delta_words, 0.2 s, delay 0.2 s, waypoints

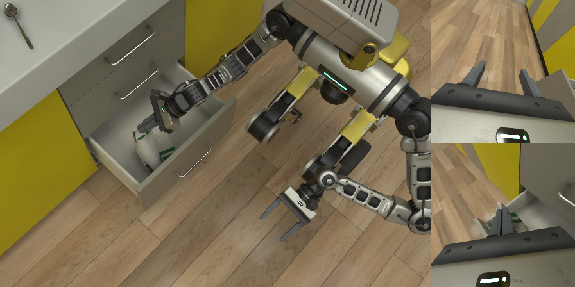R -143 1245 578, -75 62 -25, -31 0 95, 2. L 251 1276 286, -68 44 -59, -69 -12 71, 74. Camera 1765, 6 92 39, 100 -6 0

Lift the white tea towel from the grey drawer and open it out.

R up 53 near 20 tipnear 2 tipleft 6 close 2 L left 10 up 5 near 1 tipnear 5 tipleft 4 close 6
